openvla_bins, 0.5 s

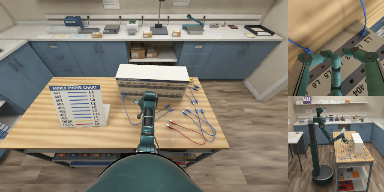R -24 34 810, -35 -15 93, -39 -87 -29, 21, tips 0 -18 152, 24 14 152, 10 -6 134. Base. Head 0 50. Camera 731, 0 -64 -77

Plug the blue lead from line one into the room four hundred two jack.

145 131 137 130 174 87 37 128 128 128 128 128 128 128 128 128 128 128 128 128 128
